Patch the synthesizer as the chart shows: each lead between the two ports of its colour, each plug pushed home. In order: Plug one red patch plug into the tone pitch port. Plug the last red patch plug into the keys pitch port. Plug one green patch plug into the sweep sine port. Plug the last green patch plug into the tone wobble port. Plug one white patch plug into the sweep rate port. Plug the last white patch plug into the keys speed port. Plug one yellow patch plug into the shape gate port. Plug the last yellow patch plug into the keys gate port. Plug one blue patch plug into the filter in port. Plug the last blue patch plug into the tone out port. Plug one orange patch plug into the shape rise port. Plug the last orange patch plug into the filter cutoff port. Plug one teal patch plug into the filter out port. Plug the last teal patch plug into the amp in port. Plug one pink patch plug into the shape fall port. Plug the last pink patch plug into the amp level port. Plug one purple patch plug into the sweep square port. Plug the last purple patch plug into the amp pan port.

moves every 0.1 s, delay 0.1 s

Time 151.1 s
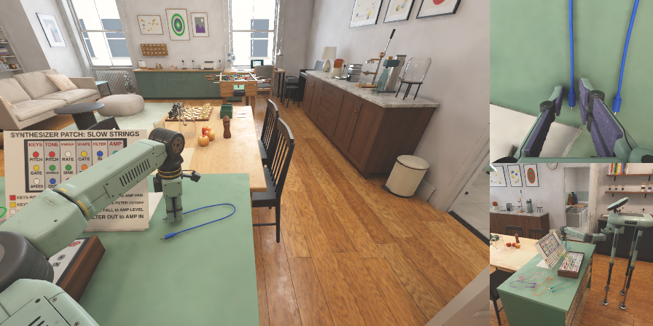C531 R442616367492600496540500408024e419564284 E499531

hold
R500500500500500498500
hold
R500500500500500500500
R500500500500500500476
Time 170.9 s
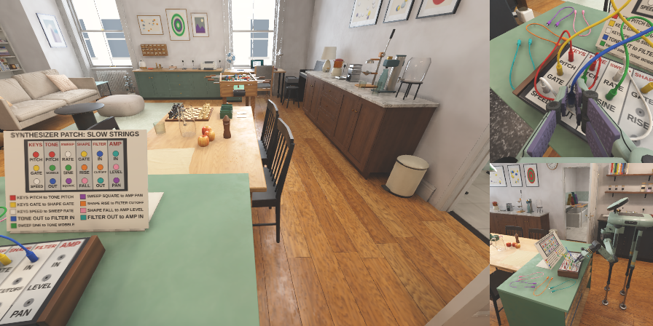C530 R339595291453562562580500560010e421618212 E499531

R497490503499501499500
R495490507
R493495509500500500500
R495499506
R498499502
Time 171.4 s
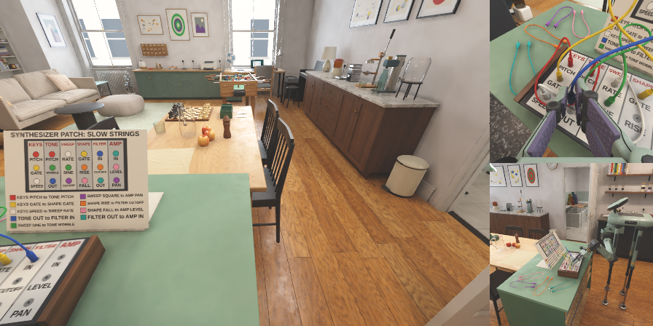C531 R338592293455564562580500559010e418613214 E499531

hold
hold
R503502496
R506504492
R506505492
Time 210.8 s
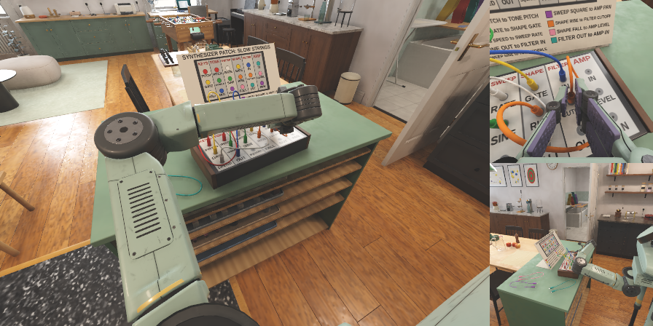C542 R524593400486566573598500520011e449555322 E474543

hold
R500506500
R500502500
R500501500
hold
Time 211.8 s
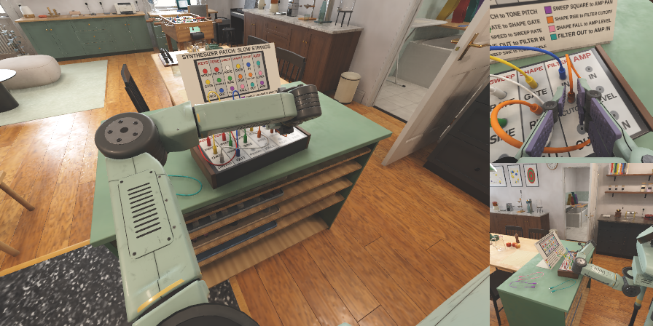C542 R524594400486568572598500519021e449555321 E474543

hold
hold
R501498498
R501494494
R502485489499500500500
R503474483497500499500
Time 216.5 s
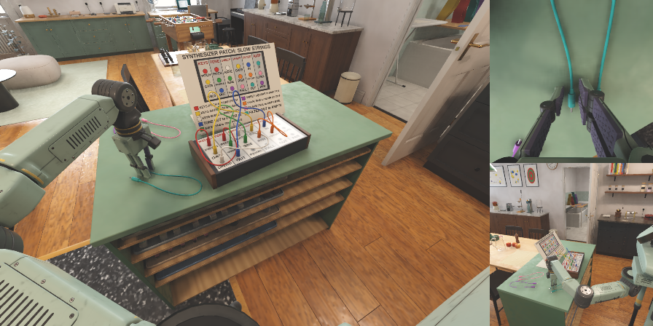C542 R420612365497600501465500406021e407563276 E474543

hold
hold
hold
hold
hold
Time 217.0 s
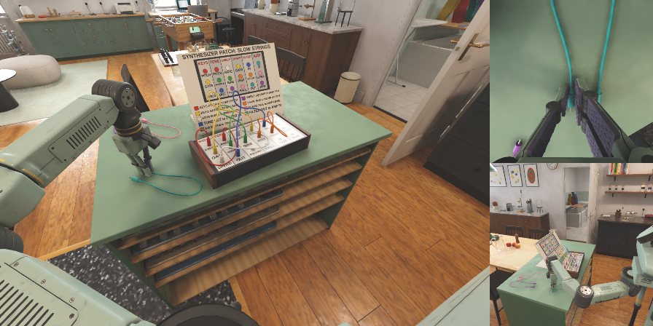C542 R420612365497600501465500406011e407563276 E474543

R500496500500499500500
R501490499500498499500
R505480497499495497500
R508471495499491493500
R513465493498485489500e503483497
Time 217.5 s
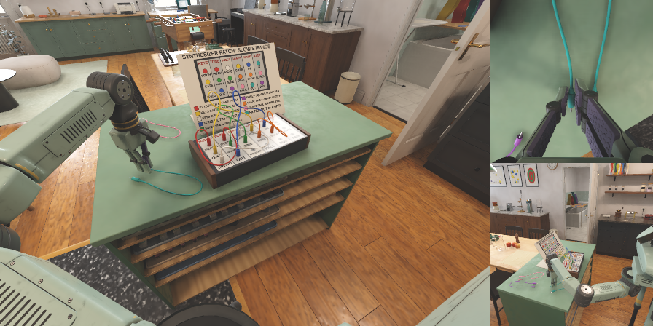C542 R421606364500600501470501404010e408561276 E474543

R518463491498479485500e503478493
R524464488498476482500e500484488
R529470486500474480500
R535476485501475479500
R542478483503477479500
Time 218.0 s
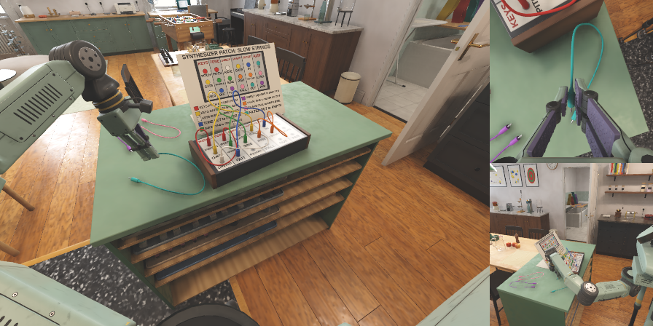C542 R434588358529596505512502401010e408553270 E474543

R548479484504480481500
R553480486505484483500
R557483488505488484500
R558485491505490486500e497504484
R559487496505490488500
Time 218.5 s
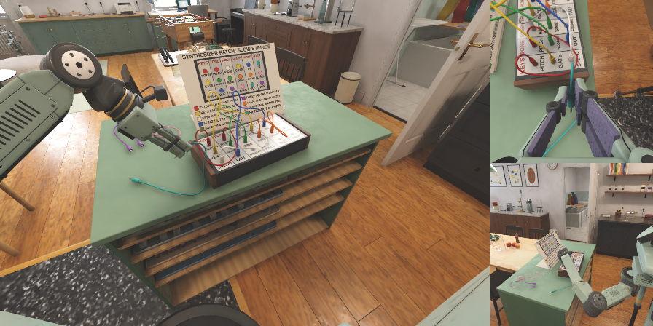C542 R461578351552582525542501409010e403558256 E474543

R560490501505491490500
R560492506506490491500e501499507
R559494511506489491500
R558496516506488492500
R557497521506487493500
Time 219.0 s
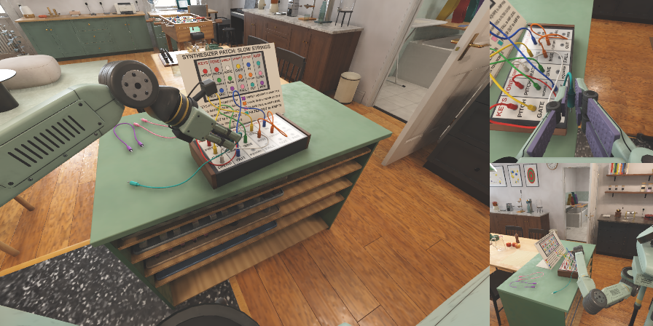C542 R492573354558570542559500419010e404554256 E474543

R554498525506485494500e517468527
R549499528507482495500e519476536
R546499530507479495500e524479544
R542499533507477496500e529483552
R534500536507475497500e533495560
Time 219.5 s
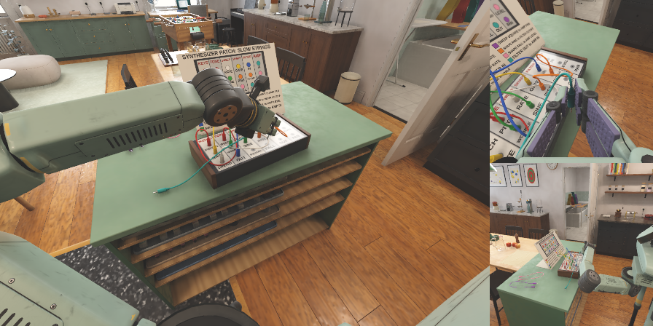C542 R518572368546560565582500442010e414539274 E474543

R527504541507470497500e540509571
R520509544507468497500e546521574
R512516540507470498500e545528565
R506523532506474499500e542532553
R502527522504481500500e532524535
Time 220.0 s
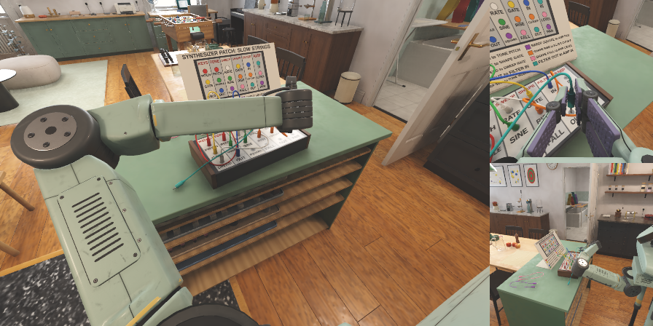C542 R529578389508551586600500491010e435545308 E474543

R500526514503487501500e523515522
R500519507
R500512502500498500500
R500506500
hold
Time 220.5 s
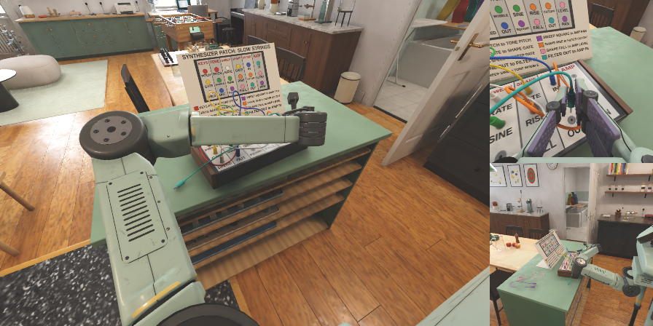C542 R529588394494548587600500507010e446553319 E474543

R501501500
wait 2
R500501499
R500504496
R500507494
R500508496
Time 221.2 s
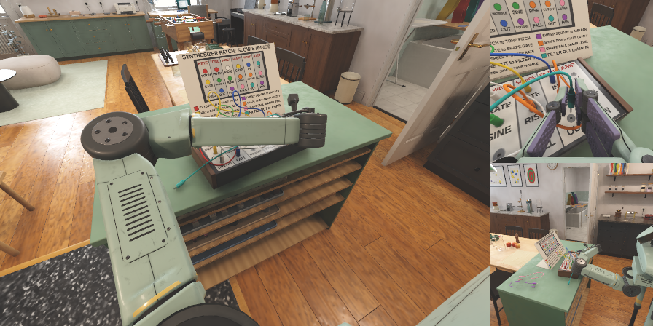C542 R530589393494548587600500507010e446554319 E474543

R500507499
R501507499
R501506498
R500505497
R500504494
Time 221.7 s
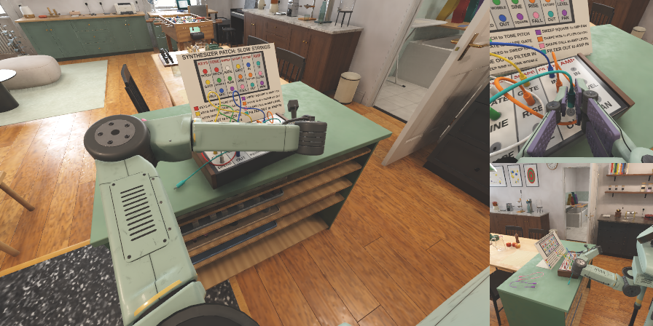C542 R530592392494548588600500507010e445555320 E474543

R500504493
R500504491
R500505491
R500505493
R500505497
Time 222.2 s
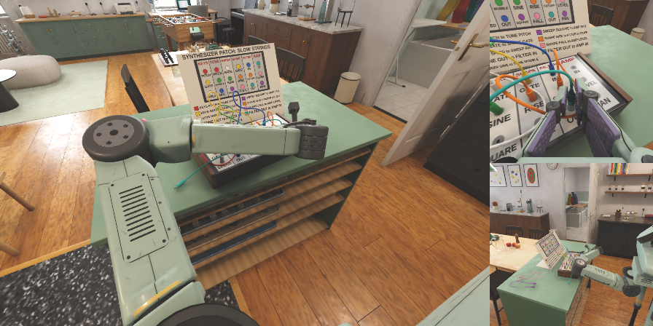C542 R530592390494547588600500507011e445555319 E474543

R500504499
R500504500492500500500
R500503501486500500500
R500503501483500499500
R500502501485500499500
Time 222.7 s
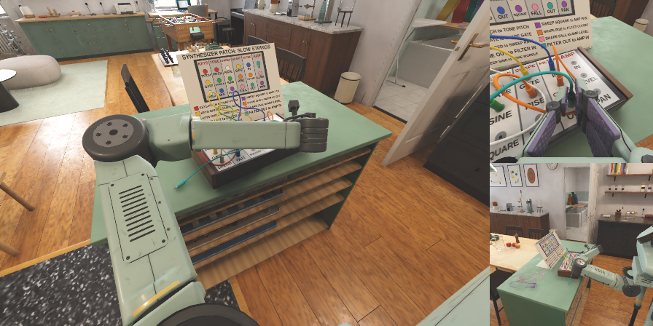C542 R530592390494555583600500507011e445555319 E474543

R500503500490500499500
R500503500496500500500
hold
hold
R500506499
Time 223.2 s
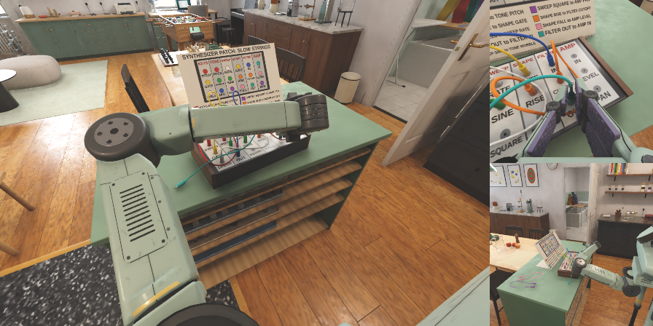C542 R530592390494566575600500507011e446554320 E474543

R500509498
R500511498
R500512499
R500510499
hold
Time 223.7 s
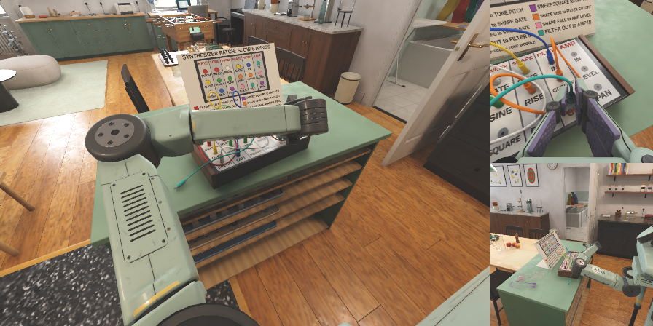C542 R530594390494565576600500507010e446555320 E474543

R500505500
R500501500
hold
hold
R500500499499500500514
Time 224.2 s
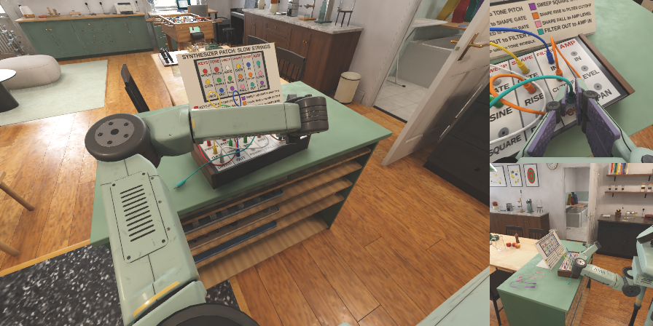C542 R530594390494566575600501507011e446555320 E474543

R500500499499500500513
R500500500
hold
R500500500
R500496496
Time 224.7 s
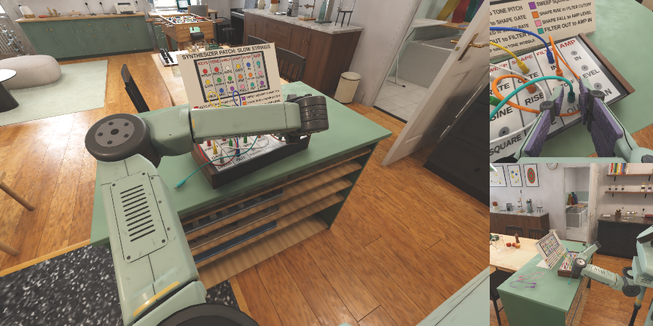C542 R530594389494567574600501507024e446555320 E474543

R500490492499500500500
R501480486497500500500
R501470481496500500500
R499461474494502499500
R494457469491504499500
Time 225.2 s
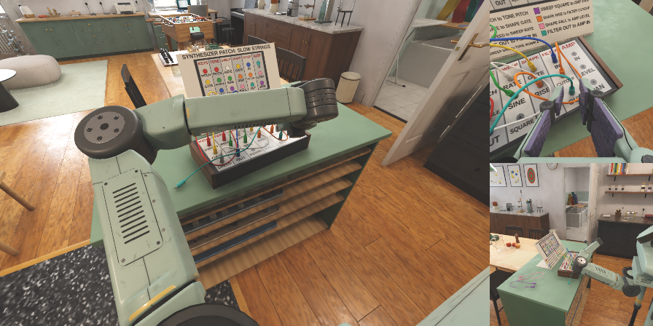C542 R530584382495570571600501507024e446550318 E474543

R485459465490509500500
R476468464490513501500
R465480464491517501500
R456490465492520501500
R449498468492520502500
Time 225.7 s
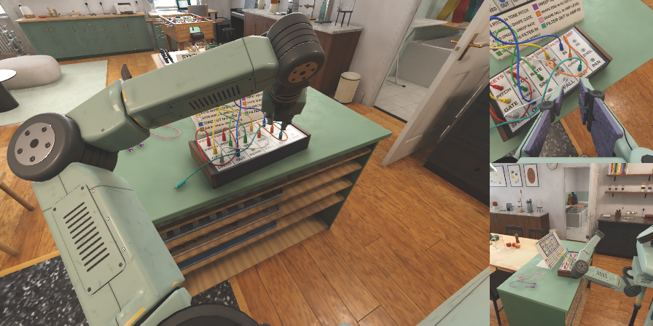C542 R518567364509581559599501484024e433547307 E474543

R445502471491519503500e461535466
R444505475489518504500e468527465
R441508478487518505500e471512457
R440509482487518507500e476496453
R439512485486518509500e483483453
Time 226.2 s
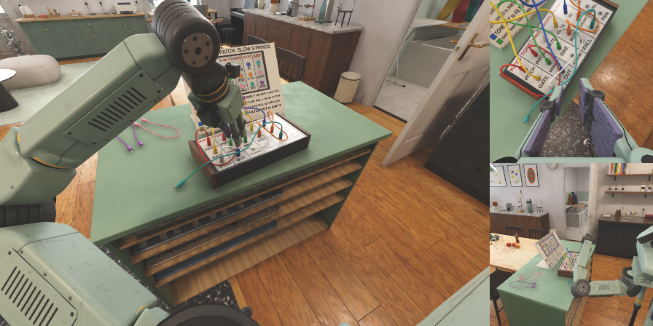C542 R489569350520590538587501451024e413560287 E474543

R441516490485519510500e491476462
R443521496485519512500e498477476
R448529502486519514500e503482492
R455536507487518514500e505487501
R465538508490514512500e505489504
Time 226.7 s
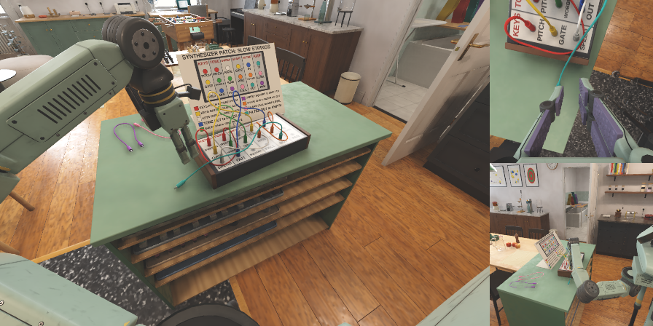C542 R459580347508599508565500424024e408551271 E474543

R475536507493511510500e503497506
R486528505496507507500
R494520503498503504500
R498510502
hold
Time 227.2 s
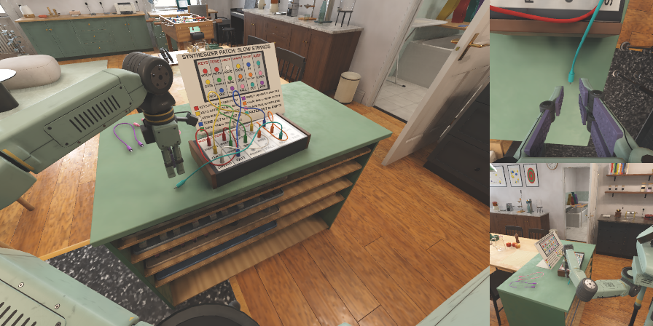C542 R449595350496600497553499415024e410550273 E474543

R501500500
hold
R501502500
R504509502501503500500
R507517503501506499500
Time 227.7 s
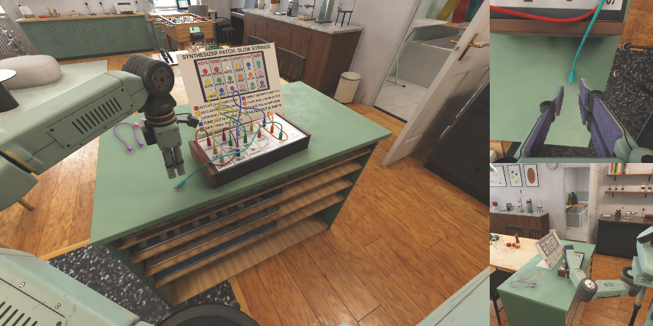C542 R450596350496600498553500415024e410551274 E474543

R508525504500507499500
R508529504500506499500
R506525502
R502516500
R500506500
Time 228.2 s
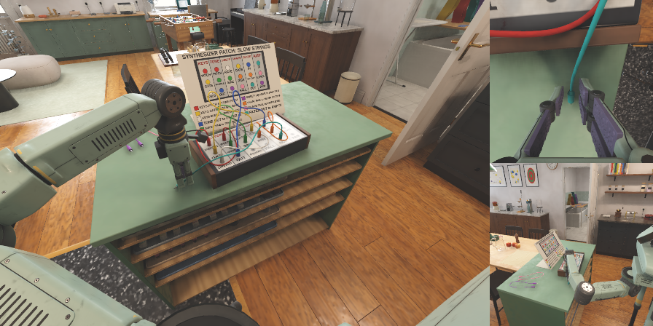C542 R453609352497600498545500411024e408557276 E474543

R500502500
hold
hold
R500500500500500500476
hold
hold
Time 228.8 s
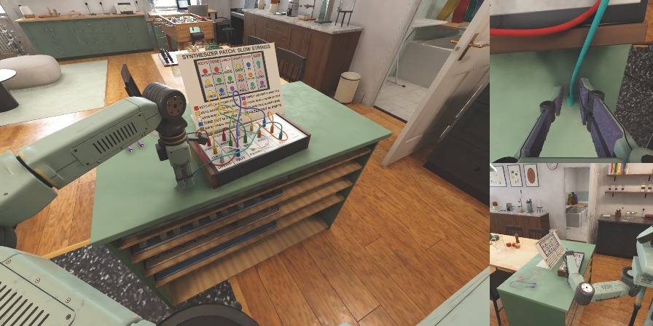C542 R453610352497600499545500411022e408558276 E474543

hold
hold
hold
hold
hold
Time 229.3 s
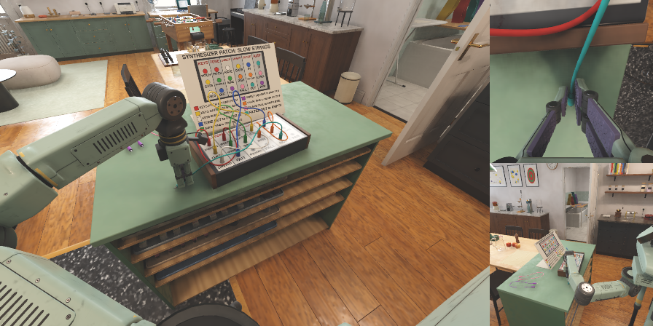C542 R453610352497600498545500411010e408558276 E474543

R500498500
R501492500
R503484500501500499500
R507473500502499498500
R512461499503497495500
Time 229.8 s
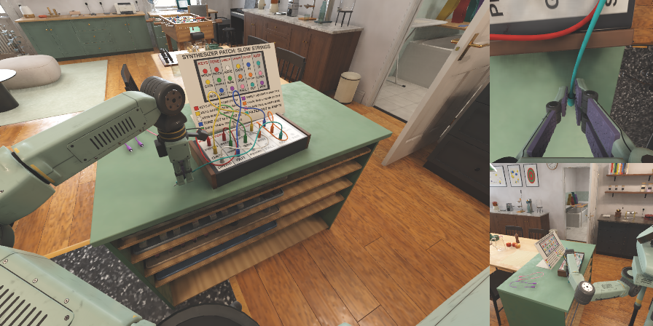C542 R454605352498600500545500411010e409557276 E474543

R521454499504495492500
R530451500505494490500
R539452502507493489500
R545459503508492488500
R551464506508492488500
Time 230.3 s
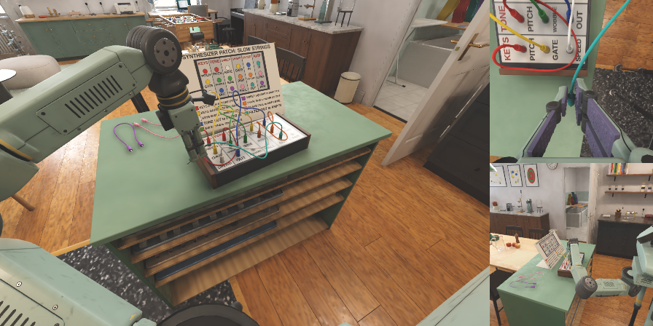C542 R469580352513599510554501416010e411549276 E474543

R555468509508492488500
R557473513507492489500
R556477516507492490500e515499529
R557480521508492491500e518501534
R556483525508491492500e522501536
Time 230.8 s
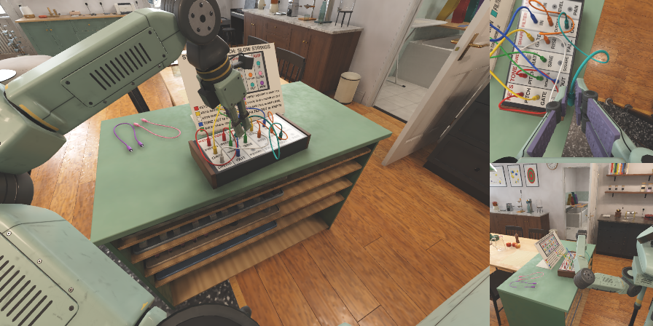C542 R499565358529592526567500425010e418543285 E474543

R553485530508490493500e526499536
R551487535508489493500e530502538
R548490541509487493500e533502537
R542494545509486494500e533500532
R535497551509484495500e535505532
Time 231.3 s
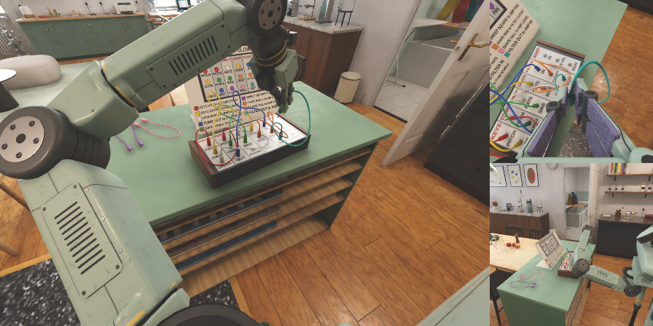C542 R526558376533583544580500440010e433543305 E474543

R526501555510481495500e533504527
R513508558510478496500e528501519
R501512559510476497500e524501515
R491521555510475498500e521515518
R486531549510474499500e519520518
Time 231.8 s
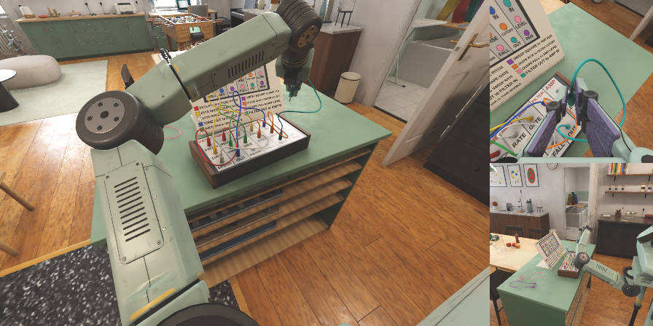C542 R535561405518573566597500474010e450544318 E474543

R485541538508477500500
R486544527507480500500
R490541516505486500500
R494535508503492501500
R497525503501496501500
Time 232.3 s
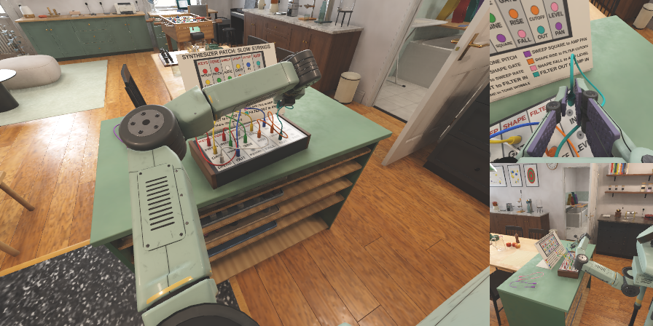C542 R530581420494565576600500508010e458553325 E474543

R498516500
R498507499500499500500
hold
hold
hold
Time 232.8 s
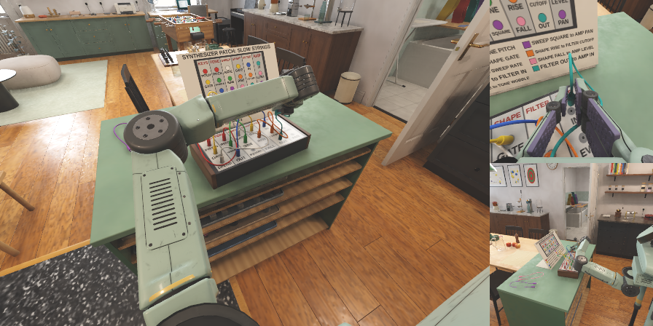C542 R529587420491564576599500511010e458557326 E474543

R500501500
R501504498
R502508496
R501508497
R500507499
R500507499
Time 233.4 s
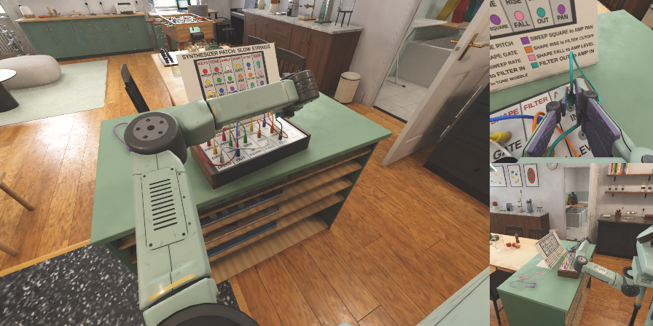C542 R530590419491564576599500511010e458558326 E474543

R500507499
R500505497
R501505495
R501505495
R500505497
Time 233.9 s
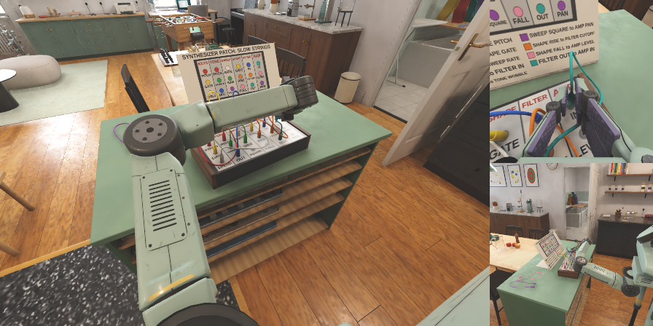C542 R530592419491563577599500511010e457559326 E474543

hold
hold
R500507498
R501510497
R500511497
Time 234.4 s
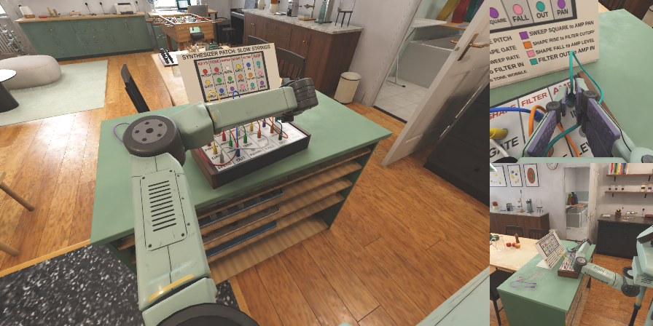C542 R530593418491563578599500511010e456559326 E474543

R500512498
R500511499
hold
R500505499
R500501499
R500500499
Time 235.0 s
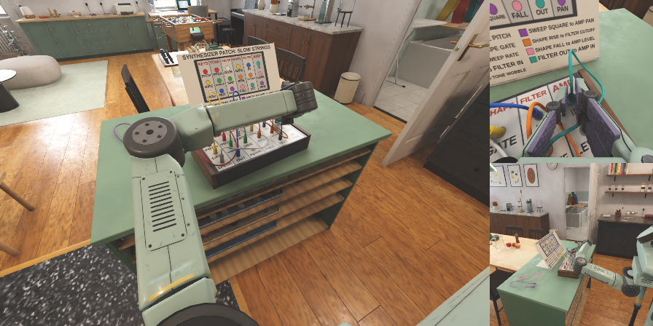C542 R530594418491562578599500511010e456560326 E474543

hold
hold
R500500500500500500500
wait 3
R500500500500500500514
hold
hold
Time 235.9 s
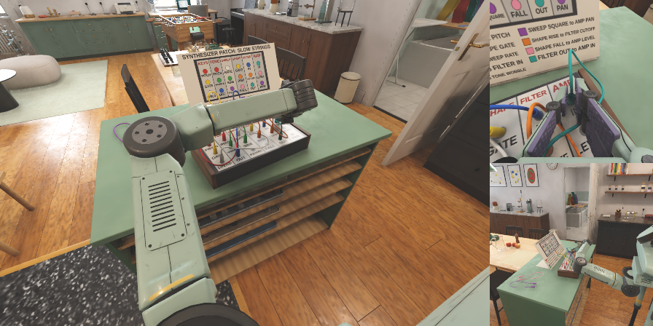C542 R530594418492563577599500511010e456560326 E474543

hold
hold
hold
R500498498
R501495495499500500500
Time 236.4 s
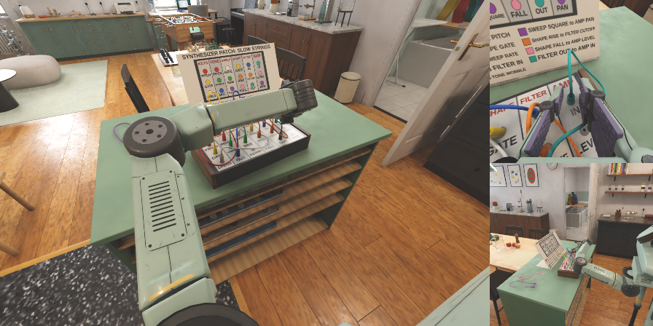C542 R530594418492563577599500511024e456560326 E474543

R502489490498500500500
R502479484497500500500
R502469478495501500500
R503459473493502500500
R504455471491505499500
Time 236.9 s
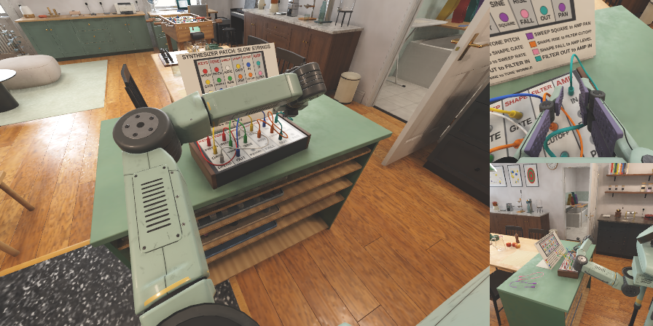C542 R531583410493568573600500510024e455554324 E474543

R504453468491511500500
R501456465491517500500
R498461460492524501500
R493470458493528501500
R486480455493530502500
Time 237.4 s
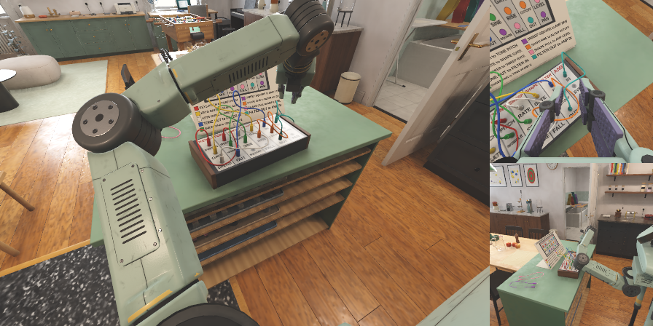C542 R531560391512578562598501480024e449545318 E474543

R477489453492531503500e467520485
R469497454491529504500
R463504456490526506500
R459508459489524508500
R455509463489522510500e475500474
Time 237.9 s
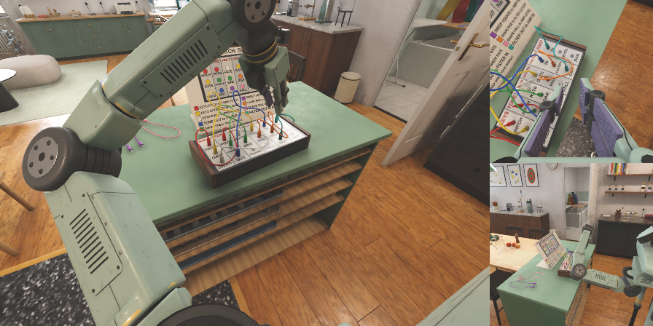C542 R516557367531587538576502435024e432553308 E474543

R450509467489520510500e475487466
R451508473491516510500e478485465
R453507480493512508500e482486467
R461506486494508506500e486493475
R471504491496504504500e491495482
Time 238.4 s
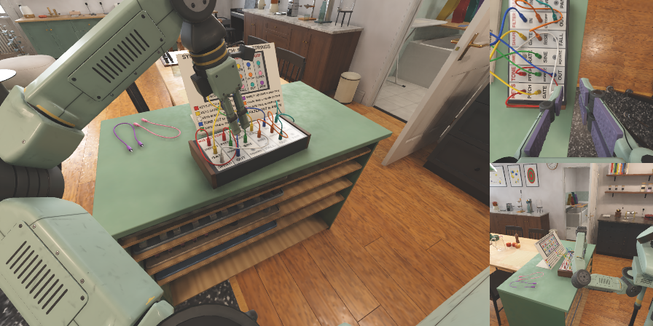C542 R491561352524596516553501415024e419549292 E474543

R483502495498502502500e495494487
hold
R498500500
hold
hold
